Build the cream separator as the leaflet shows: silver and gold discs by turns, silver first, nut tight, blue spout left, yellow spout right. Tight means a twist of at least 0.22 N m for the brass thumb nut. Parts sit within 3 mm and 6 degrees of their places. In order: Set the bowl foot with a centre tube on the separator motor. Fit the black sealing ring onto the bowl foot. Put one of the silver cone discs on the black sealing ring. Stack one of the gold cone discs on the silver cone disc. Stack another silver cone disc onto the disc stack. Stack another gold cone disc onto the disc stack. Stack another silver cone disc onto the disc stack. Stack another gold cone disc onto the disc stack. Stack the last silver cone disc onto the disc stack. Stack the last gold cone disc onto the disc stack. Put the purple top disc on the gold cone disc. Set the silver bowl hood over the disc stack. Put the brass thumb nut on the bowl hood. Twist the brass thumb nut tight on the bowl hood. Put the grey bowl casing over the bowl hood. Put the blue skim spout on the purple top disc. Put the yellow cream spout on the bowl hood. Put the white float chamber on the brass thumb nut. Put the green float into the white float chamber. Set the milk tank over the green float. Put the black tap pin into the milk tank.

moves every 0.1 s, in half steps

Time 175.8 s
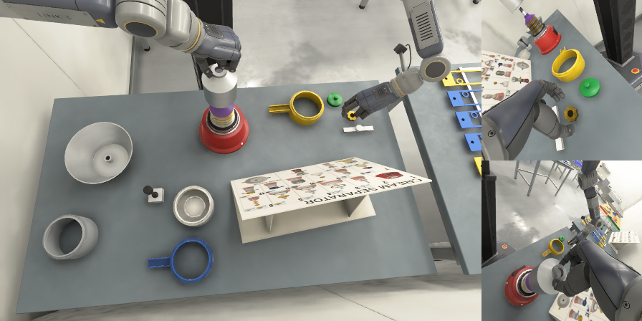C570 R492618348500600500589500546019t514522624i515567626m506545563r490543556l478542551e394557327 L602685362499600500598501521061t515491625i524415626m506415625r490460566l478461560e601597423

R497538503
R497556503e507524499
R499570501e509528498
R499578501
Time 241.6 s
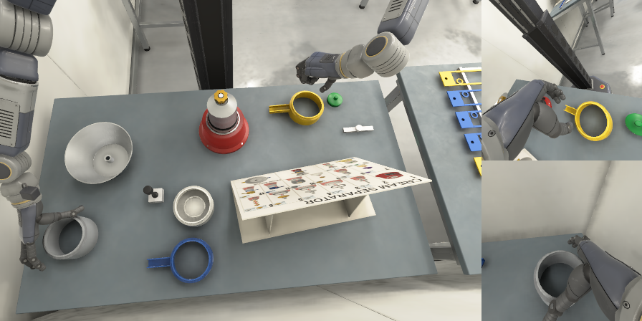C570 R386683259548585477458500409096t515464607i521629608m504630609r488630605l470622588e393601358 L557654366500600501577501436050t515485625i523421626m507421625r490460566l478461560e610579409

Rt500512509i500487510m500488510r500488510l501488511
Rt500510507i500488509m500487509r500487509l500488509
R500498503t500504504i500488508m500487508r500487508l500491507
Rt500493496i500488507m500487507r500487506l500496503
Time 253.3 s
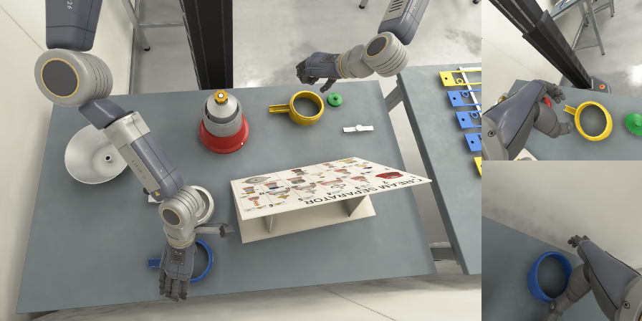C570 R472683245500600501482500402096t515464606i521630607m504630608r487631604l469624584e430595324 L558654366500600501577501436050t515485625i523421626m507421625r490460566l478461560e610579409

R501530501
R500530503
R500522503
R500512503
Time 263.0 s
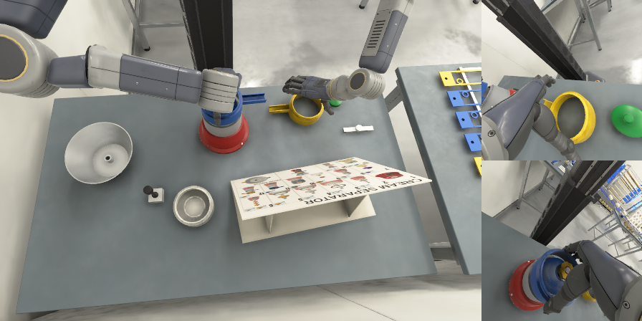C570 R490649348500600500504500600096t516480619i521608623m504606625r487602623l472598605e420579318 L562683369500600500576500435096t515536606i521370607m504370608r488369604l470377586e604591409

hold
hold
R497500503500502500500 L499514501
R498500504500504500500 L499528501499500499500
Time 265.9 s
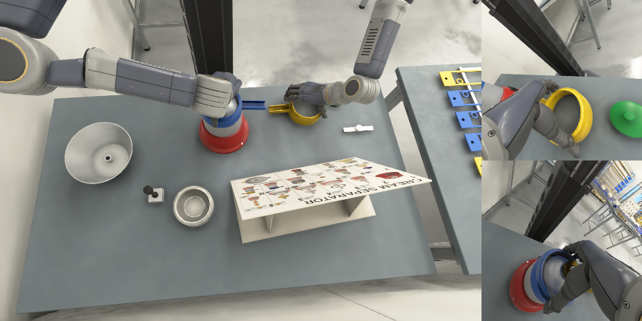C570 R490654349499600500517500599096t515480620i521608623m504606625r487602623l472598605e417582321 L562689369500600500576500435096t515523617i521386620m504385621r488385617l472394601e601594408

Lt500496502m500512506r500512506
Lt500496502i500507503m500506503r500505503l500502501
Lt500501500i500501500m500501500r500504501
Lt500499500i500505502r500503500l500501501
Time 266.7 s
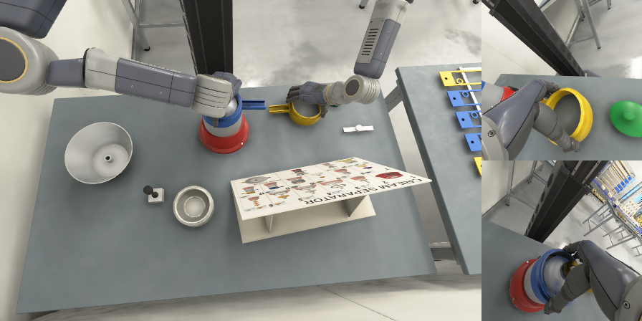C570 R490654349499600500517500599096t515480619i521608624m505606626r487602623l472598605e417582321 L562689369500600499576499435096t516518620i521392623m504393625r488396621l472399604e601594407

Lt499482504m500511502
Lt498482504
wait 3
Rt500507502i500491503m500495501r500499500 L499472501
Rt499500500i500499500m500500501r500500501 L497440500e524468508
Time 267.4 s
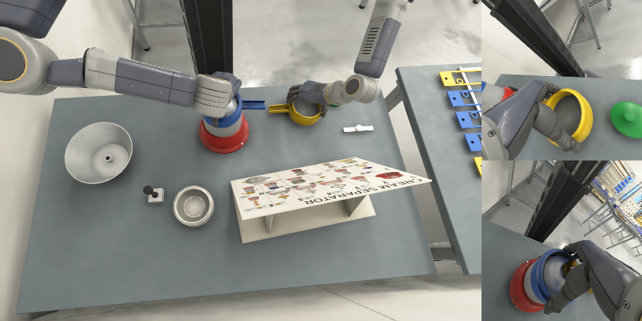C570 R490654349499600501517500599096t515480619i522608623m504607626r487602623l472598605e417582321 L562687369500600500576500435096t516519620i521393624m504395625r487397622l472401605e602593408

R500496503t500498499i500501499m500501499r500502500l500501499 L493414498500498500500e529456509
R499490501t499498498i500502499m500503498r500503499l500502499 L486400499e528454507
R499470501t500498498i500506497m500504497r500504498l500504498e498482491 L476396497e524456506
R499446499500504500500t500496497i500512493m500510494r500508495l500510494e491470490 L469398495e519462497
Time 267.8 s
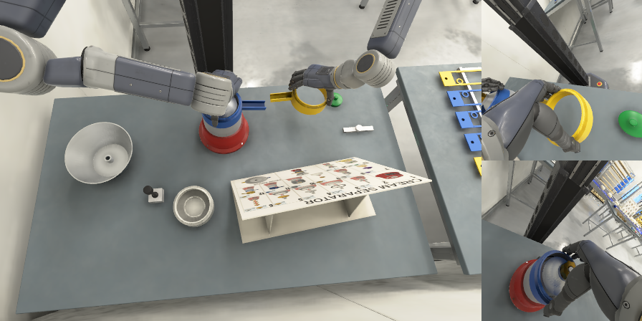C570 R490651349499600500517500599096t514477617i522608623m504610624r487605622l472601604e416580320 L559666369500600499577499436096t516519620i521393624m504395625r487397622l472401605e608583410

R494428484500514500500t500490492i500517488m500515489r500516490l499519485e475466496 L459402491500498500500t497481504m501509501r501504501e512466487
R486426464500524500500t499489491i500518486m500517487r500519487l497521481e459466505 L450406489e507470475
R477446438500530500500t501492493i500512489m500513490e453470513 L441412485e502476463
R471472416500532500500i500507493m500507494r500509493l499507492e455480519 L432420483e497484454
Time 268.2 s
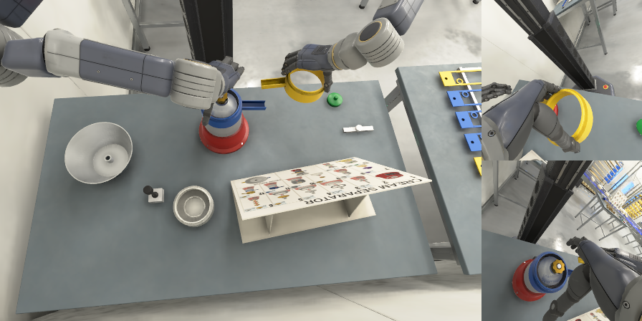C570 R488636341499600500532500595096t514465609i522627610m504628611r487625609l469623586e408573321 L549645366501600499577499437096t516519620i521393624m504395625r487397622l472401605e611577405

R466496405500532500500t501498497r500506495e462492521 L425428482501498501500e489486443
R466512402500532500500e473500518 L420434480e483486432
R467526403499534501500e484508515 L416440478500498500500e474490426
R467534406499534501500e491512511 L411446478e466492420
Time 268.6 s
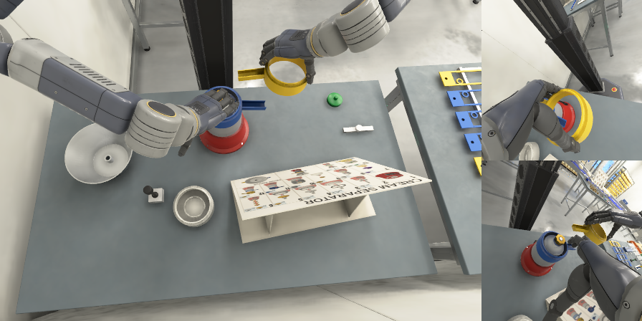C570 R481638319499600501555500584096t515463606i522630607m504630608r487630605l469625583e402573325 L532630361501600500578499438096t516519620i522393624m504395625r488397622l472401605e607574391

R468544410497532500500e498518507 L408456478e458492417
R471550413497532500500e507522505 L405464478e449492416
R473560419499532501500e514528501 L401472476499498501500e439494420
R476568428499532501500e520532501 L401484476e433496425
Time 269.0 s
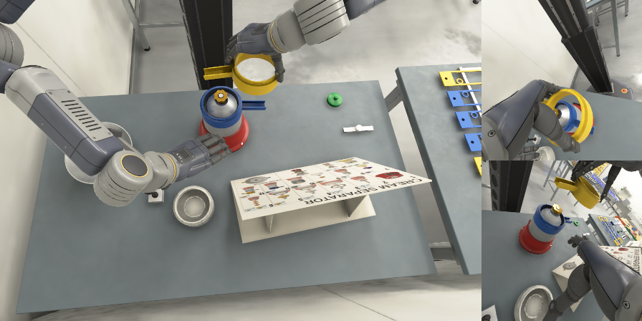C570 R475650299499600501574500567096t515463606i522630607m504630608r487631604l469625583e403578326 L511622355501600500579499438096t516519620i522393624m504395625r488397622l472401605e596571372

R478576436497532500500e525536501 L408506478e430506437
R482584447497532500500e530540503 L419528481499498501500e433516452
R488592460497532500500e534546505 L444558488t497482504i498518505r502504501e450528475
R492592473497530500500e535546509 L472576496e471536494
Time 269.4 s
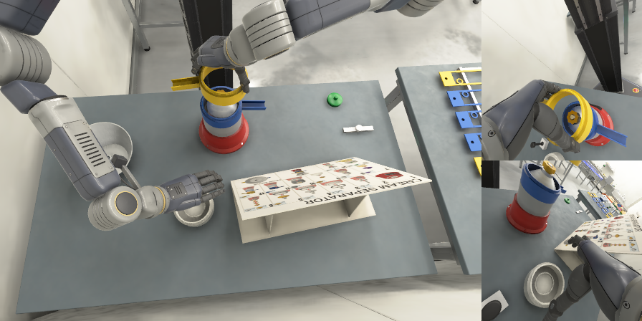C570 R470669286500600501588500547096t515463606i522630607m504630608r487631604l469625583e409587327 L493628350501600500579499439096t515519620i521393624m504395625r488397622l472401605e582574361

R496576487499524501500e529540509 L492568500e486534505
R500556497499518501500e522530507 L501548501e494526508
R503530503499510501500 L503528503e498516507
L503512503e500506503
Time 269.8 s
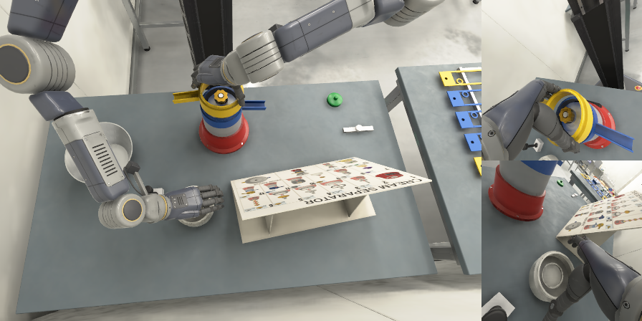C570 R470682284499600501594500534096t515463606i522630607m504630608r487631604l469625583e413593329 L492640349500600500579499439096t515519620i521394624m504395625r488397622l472401605e579580362

L503506503
hold
hold
R501498501 Lt498483504i497517504
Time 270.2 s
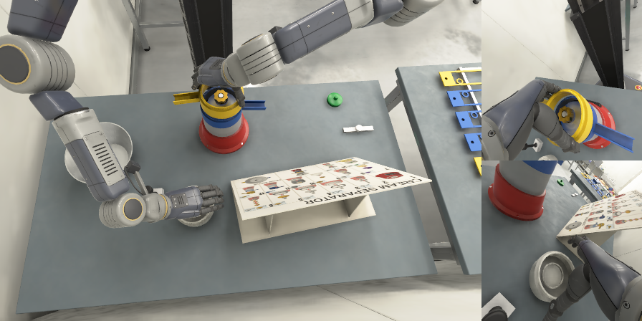C570 R470682284499600500594501534096t515463606i522630607m504630608r487631604l469625583e413593329 L492641349500600499579499439096t515519620i521394624m504395625r488397622l472401605e580580362

hold
L500498503
hold
hold
R503496503
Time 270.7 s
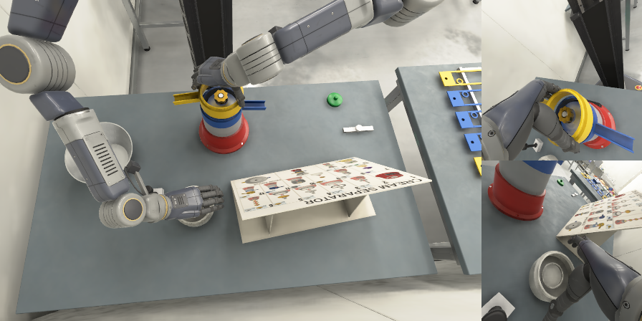C570 R470682284499600500594501534096t515463606i522630607m504630608r487631604l469625583e413593329 L492641349500600499579499439096t515519620i521394624m504395625r488397622l472401605e579580362

hold
R503498503
hold
hold
R503512503499500499500 L500502503500498500500
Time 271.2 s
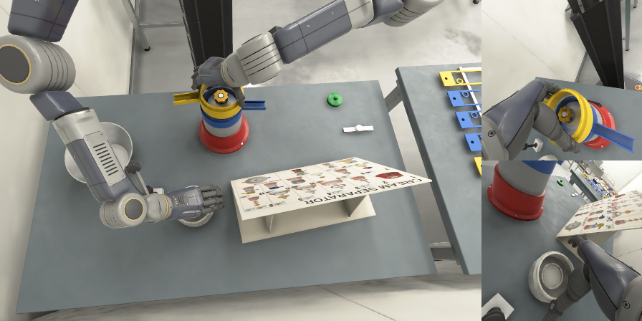C570 R470682284499600500594501534096t515463606i522630607m504630608r487631604l469625583e413593329 L492641349500600499579499439096t515519620i521394624m504395625r488397622l472401605e579580362

R505526503 L500506503499498501500
R505528503 L501510501
R503522503 L501510501t499484504r501504501
L501512501
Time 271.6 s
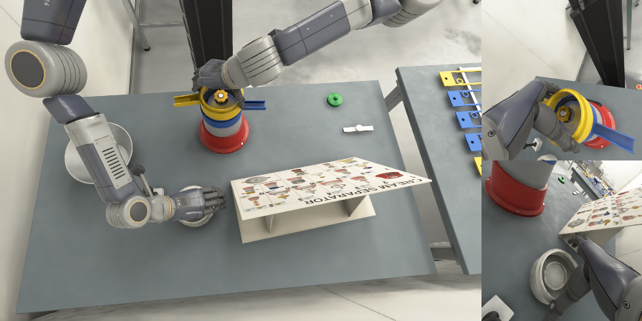C570 R471687284500600500594500534096t515463606i522630607m504630608r487631604l469625583e417596329 L492643349500600499580499440096t515519620i521394624m504395625r488397622l472401605e579582362

R500502503 L500512503
R500498503 L500508503
L501502504
hold
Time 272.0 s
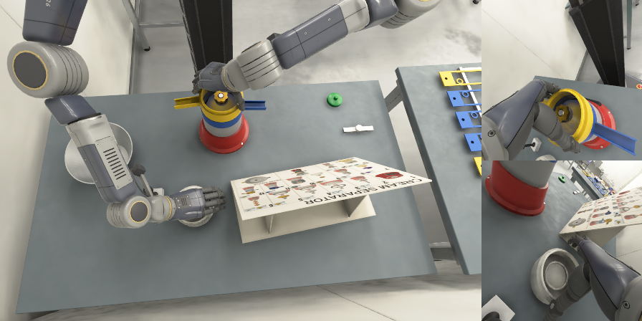C570 R471688284500600500594500534096t515463606i522630607m504630608r487631604l469625583e418596329 L491645349500600499580499440096t516520620i520394624m504395625r488398622l472401605e579583363

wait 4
L503498503
hold
hold
Lt497484503i499516504
hold
hold
L498498504
hold
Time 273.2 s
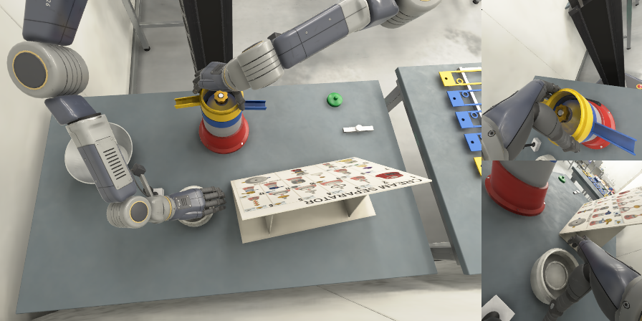C570 R471688284500600500594500534096t515463606i522630607m504630608r487631604l469625583e418596329 L492645349500600499580499440096t516519620i521393624m504394625r488397622l472401605e579583363

hold
hold
Rt500507507i500491507m500492507r500492507l502493508
Rt500512510i500488510m500488510r500488510l503490511
Ri500488510m500488510r500488509l502491510
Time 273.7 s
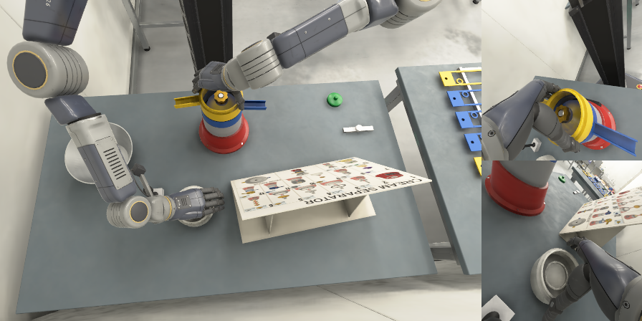C570 R471688284500600500594500534096t515469612i522623613m504624614r487624611l471619590e418596329 L491645350500600499580499440096t516519620i521393624m504394625r488397622l472401605e579583363

Rt500508506i500488509m500488509r500488508l501490509
Rt500505503i500487508m500488507r500488507l500488509
Rt500504503i500489506m500488506r500489506l500490507 Lt496486503i498518505r501505501
Ri500492504m500494503r500496503
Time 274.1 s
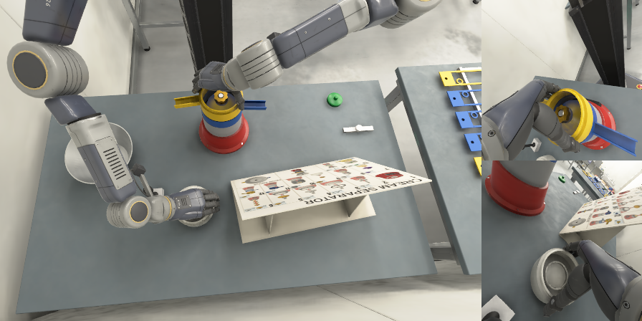C570 R471688284500600500594500534096t515478618i522610623m504609624r487609620l472606601e418596329 L491645350500600499580499440096t516519620i521393624m504394625r488397622l472401605e579583363

Rt500494496i499497501m499500500r500496502l500496502
Rt500502499i499494502m500500499r500495501
Rt500511503i499490503m500496500
Rt500519507i500487504m500494501l500500501
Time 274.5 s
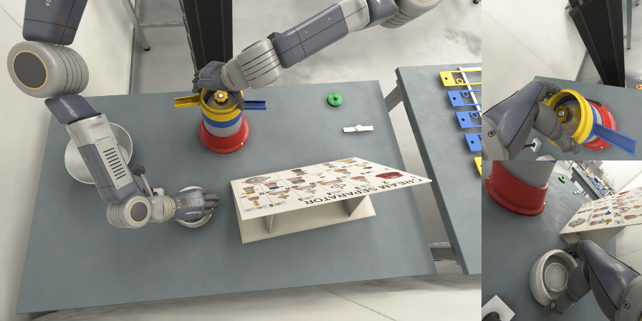C570 R471688284500600500594500534096t516477617i521605624m504606624r487603622l472602603e418596329 L491645350500600499580500440096t515520619i521394624m504395626r488398623l472401605e579583363

Rt500516506i500487503
Rt500517505i499482504m500492501r500497501l500498502
Rt499516504 Lt498485503i498517504m501508500
Rm500491502
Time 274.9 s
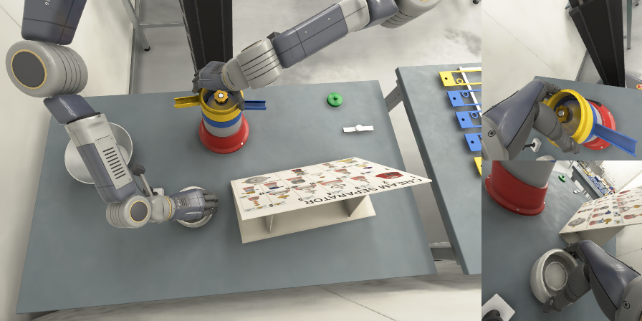C570 R471687283499600499594501534096t517481620i521606624m504606625r487603622l472600605e417596329 L491645350500600499580499440096t515520619i521394624m504395626r488398623l472401605e579583363

Rt498514503
R503502506500500497500
Rt496514503i499481505
hold
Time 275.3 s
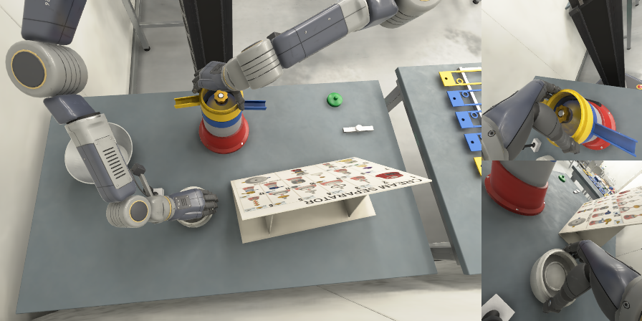C570 R471687284499600499594501534096t516481620i521606624m504606625r487603622l472598606e417596329 L491645350500600499580500440096t515520619i521394624m504396625r488398623l472401605e579583363

hold
hold
R501472504 Lt499493502i499508502m500504500r501502500
R503442506500498500500t496514503m501492501r501498500e465472497 L501498501t499500500i500499500m500501500r501500500
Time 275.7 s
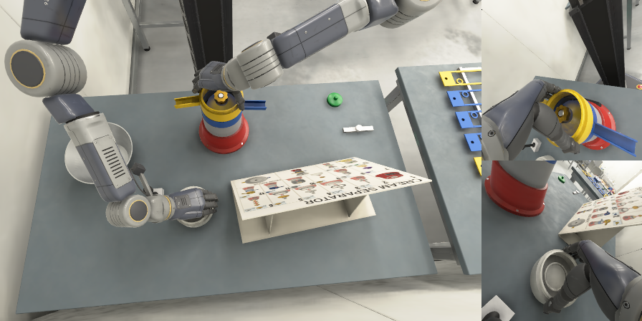C570 R471685284500600500594500534096t516480619i521606624m504605626r487602622l472598606e416596329 L491645350500600499580500440096t515520619i521394624m504395625r488398623l472401605e579583363

R501416504e455458495 L500496503t500501499i500498499m500498500r500498500l500499499
R502402509500496500500e455456497 L500492503t500502498i500497499m500497499r500497500l500498499
R504394513e456454499 L501470504t497502498i500496498m500496498r500496499l500496498
R506396519500496500500e460452498 L507448505t500505497i500486493m500489494r500491495l500490494
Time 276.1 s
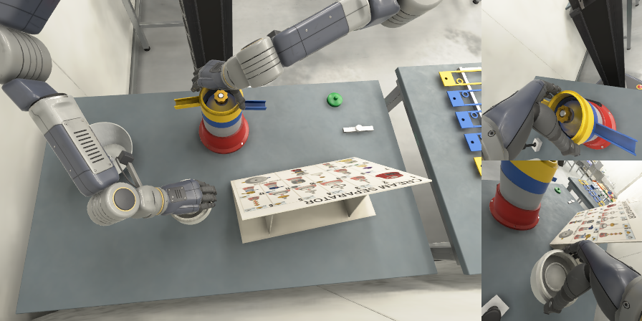C570 R471665285500600499593501536096t515480619i521606624m504605626r488603622l472598606e405586329 L491642349500600499580499440096t514523617i521392623m504392624r488395622l471398604e579581362

R509398525t498513503i499480505r500496501e465452497 L526448509t499508495i500486492m500488493r500488493l500486490
R511400530501498499500e466454501 L552460516500498500500t499504497i500487492m500489493
R515404540501496499500e469456504 L578480521500496500500t501501499i500495495r500491494l500493494e565488546
R520410549500496500500e473460506 L598500528500496500500i500496495r500493496l500495496e574494568
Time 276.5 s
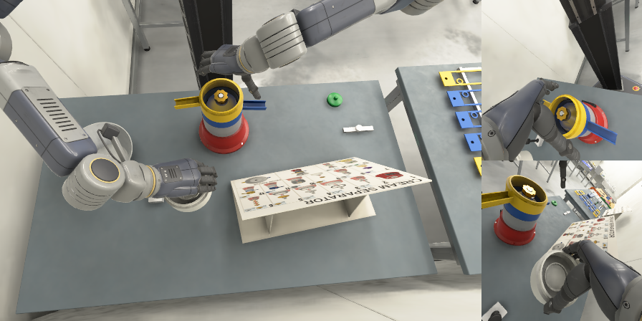C570 R473644291500600499592500538096t515480619i522606624m504605626r487602622l472598606e396575330 L502633352500600499581499441096t513529613i521380617m504379616r488382615l471385594e589577368

R522418561500496500500e475464509 L607516530500494500500t502499500e573500582
R524428572t498512503r501497500e477466510 L606524529i500498498e564502587
R527442581500496500500e480472510 L603528528501496499500e553502587
R528456588e485480508 L600532528501496499500e545498586
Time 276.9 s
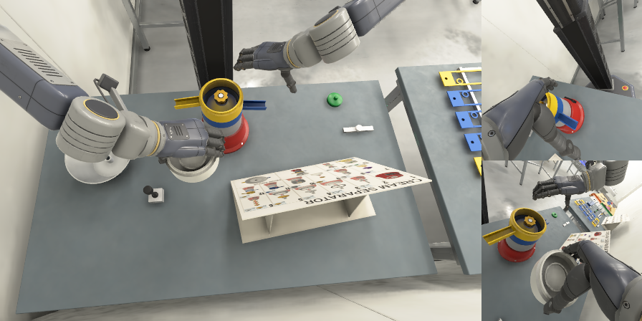C570 R478628307500600499591501541096t515480619i522605624m504605626r488602622l472598606e390567332 L525638358499600498583500444096t515527614i521378614m504378616r488378612l471382591e604577388

R530472594501496499500e490486507 L602534527501496499500e538496584
R531484598t498512502i498481504r500496501e496490501 L601536525501496499500e529496584
R533494600500496500500 L598540525501496499500e521498575
R533502600500496500500 L592544525501496499500e513498563
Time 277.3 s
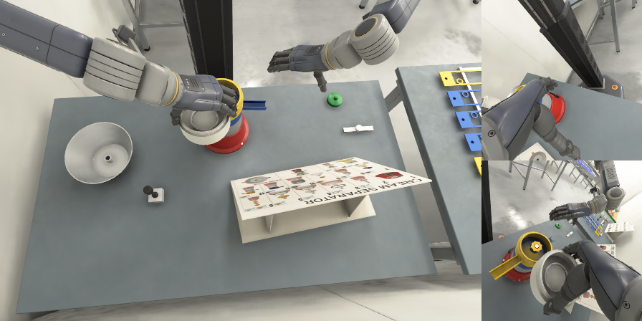C570 R485624328500600499590501543096t515479619i521605625m504605626r488601622l472598606e389565333 L547646364499600499585500447096t515527614i521378614m504378616r488378612l471382591e611577407

R531512598 L571540520e507500544
R529518589501496499500 L547534514499498499500e501504526
R522520566 L522520507
R512520540
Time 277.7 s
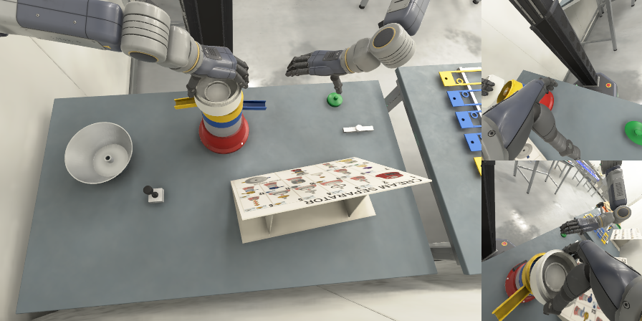C570 R491628346500600499589500545096t516479619i521605625m504605626r488601622l472598606e393566330 L559654367499600499586500448096t515527614i521378614m504378616r488378612l471382591e612577415

R504514523
R501506513
hold
hold
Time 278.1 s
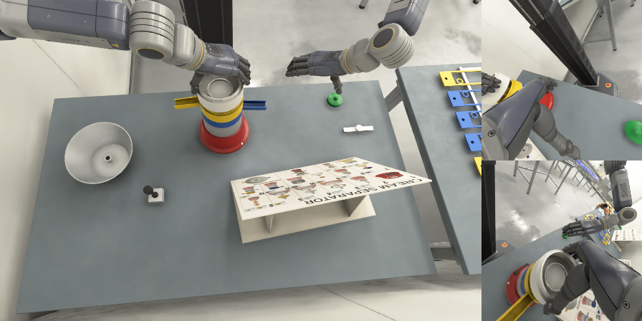C570 R492630349500600500589500545096t516479619i521605625m504605626r488601622l472598606e394568329 L558653367500600499586499448096t515527614i521378614m504378616r488378612l471382591e612577414

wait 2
R499500501
R496500501 L497500500
R496500501
hold
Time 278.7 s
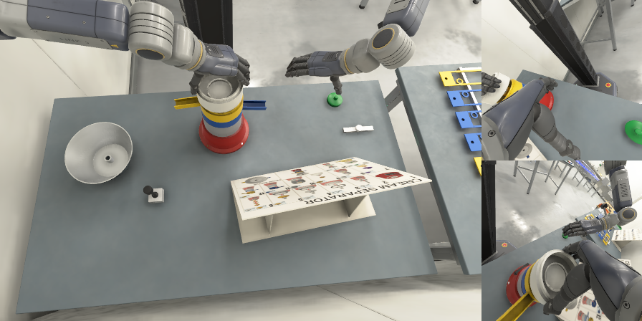C570 R491630349500600500589500545096t516479619i521605625m504605626r488601622l472598606e393568330 L558654367500600499586499448096t515527614i521378614m504378616r488378612l471382591e612577414

hold
R500502503
R501504504501500501500
R503504503
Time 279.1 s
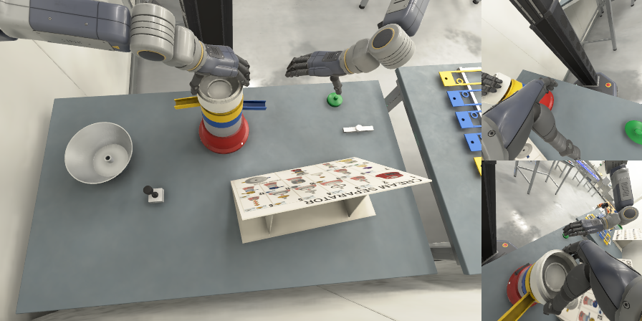C570 R491631349500600500589500545096t516479619i521605625m504605626r488601622l472598606e394568329 L558654367500600499586499448096t515527614i521378614m504378616r488378612l471382591e612577414

R501506501501500501500
R500508503t498511503i498481504m501493501
R498510504
R500512503
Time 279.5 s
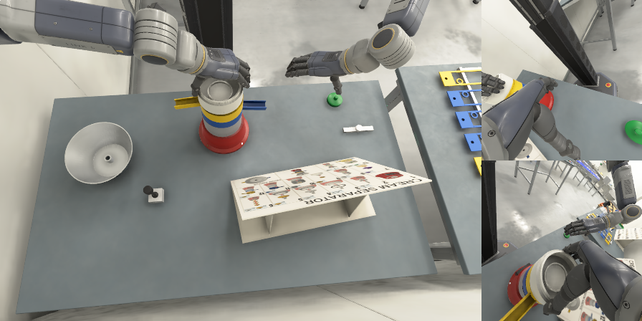C570 R492633350499600501589500545096t516479618i521604625m504604626r487601622l472598606e394569329 L558654367500600499586499448096t515527614i521378614m504378616r488378612l471382591e612577414

R499514501
R499508501
hold
hold
R500500503
